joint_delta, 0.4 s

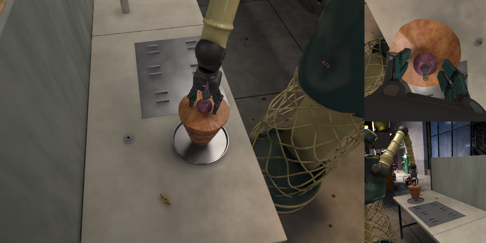R joints 147 3 13 125 -23 -25 -8, 592 -133 267, 0 0 -100, 62 -79 0, 75. Torso joints 714. Base. Camera 939 329 966, -28 -50 -82, -87 49 0

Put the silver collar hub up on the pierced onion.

R564526515486518413491472 B500500500
